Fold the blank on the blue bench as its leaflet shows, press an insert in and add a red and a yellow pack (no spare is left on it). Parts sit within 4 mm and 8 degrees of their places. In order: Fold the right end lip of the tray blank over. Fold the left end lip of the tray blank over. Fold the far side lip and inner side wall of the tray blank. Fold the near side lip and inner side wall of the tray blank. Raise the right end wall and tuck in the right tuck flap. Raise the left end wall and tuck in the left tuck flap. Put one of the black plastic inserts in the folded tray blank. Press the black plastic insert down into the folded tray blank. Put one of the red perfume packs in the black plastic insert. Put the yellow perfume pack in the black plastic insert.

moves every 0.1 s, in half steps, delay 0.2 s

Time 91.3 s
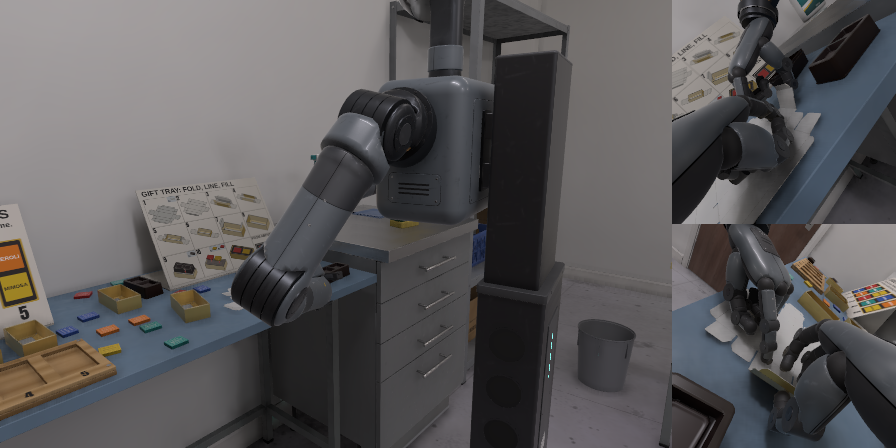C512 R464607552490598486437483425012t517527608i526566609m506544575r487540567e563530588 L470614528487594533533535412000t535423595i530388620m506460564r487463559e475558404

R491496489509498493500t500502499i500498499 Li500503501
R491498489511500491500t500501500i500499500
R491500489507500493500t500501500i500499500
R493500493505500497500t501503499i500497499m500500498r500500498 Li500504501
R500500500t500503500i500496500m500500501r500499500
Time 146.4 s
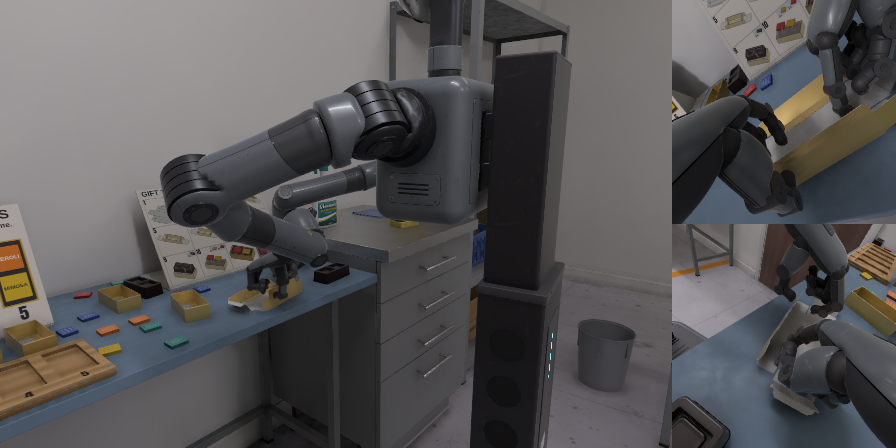C512 R468606547530595493455508411000t535577594i529607622m506541564r487537560e544531582 L456604513495600503588505453017t518477608i526431609m506456575r487460566e445526422

R480498511513502524500i500502499 Lt500497500
R484500510515502526500 Lt500501499i500501499
R491506505513500524500 Lt500498499i500504499m500500499r500500499
R496514501 Lt500499500i500500501m500500501r500500501
R500518500501500504500 Lt500498500i500501500m500501500r500500499
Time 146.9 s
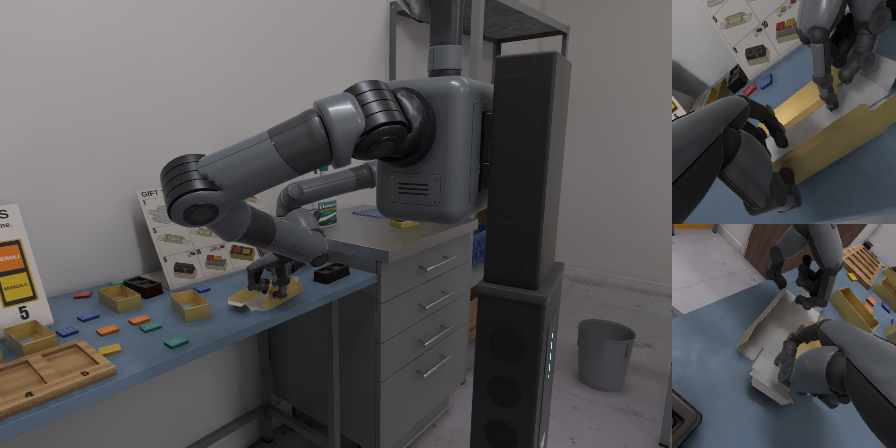C512 R462605550509600505452508413000t535577594i529610621m506541564r487537560e548530584 L457604513495600503588505453013t518475607i526435608m506456574r487460566e445526422

Li500498500m500500501r500500501
Li500499500
hold
hold
L505498497497502494500t500496500i500505500
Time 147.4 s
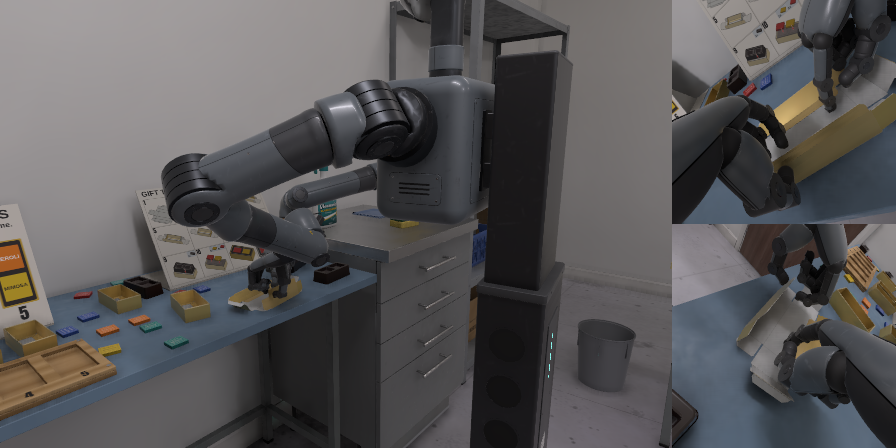C512 R461607550504600505452506412000t535577594i530611620m506541564r487537560e551531585 L457604513495600503588505453011t518473607i526435609m506456575r487460567e445526422

L509494495495504489500
Lt500496500i500505500
L498500500i500505500
Ri500498500 L492504503
L487506506t500498500
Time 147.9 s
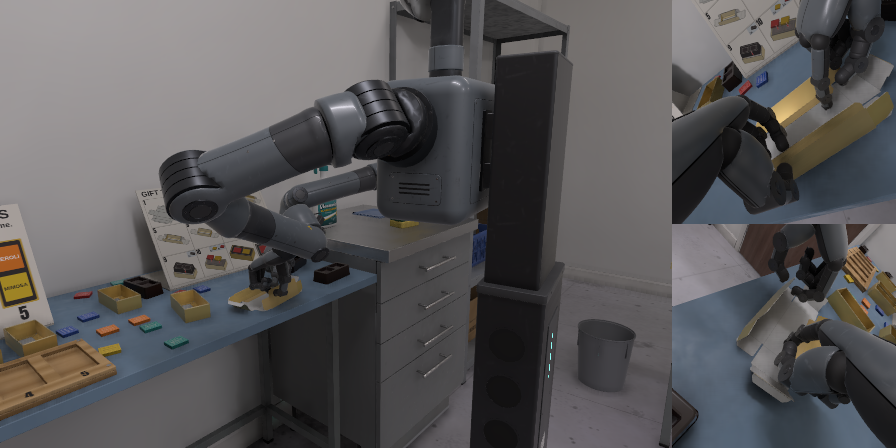C512 R461607550504600505452506412000t535577594i530611620m506541564r487537560e551531585 L458603513500600501587500451004t518469607i525440609m506456575r487460567e444524421

L487508508t499497500
Ri500497501 L487512508t499497500
Ri500498501 L487514506t500500499i500501499m500500499r500500499
L489514505t501498499i500504498m500500498r500500498
L491514505t501496498i500507497m500500497r500500497
